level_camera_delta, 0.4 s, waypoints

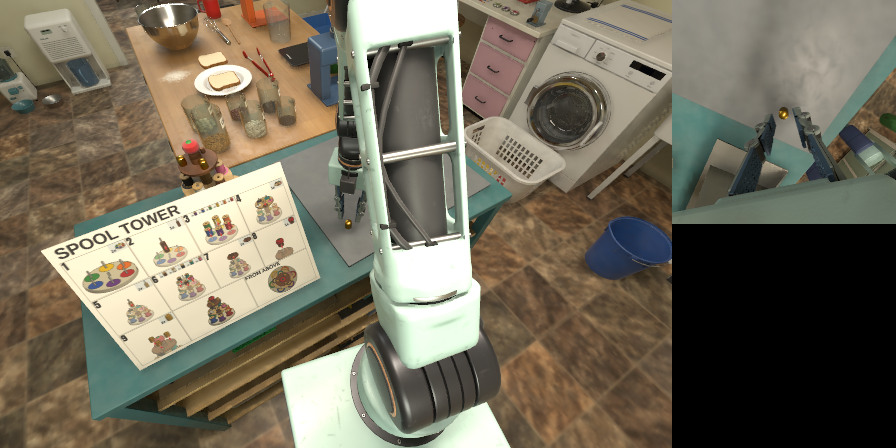R 36 626 486, 0 100 0, 97 0 -25, 33. Base. Head -18 54. Camera 696, 0 81 58, 100 0 0

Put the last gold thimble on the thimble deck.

R499525501 B500500500
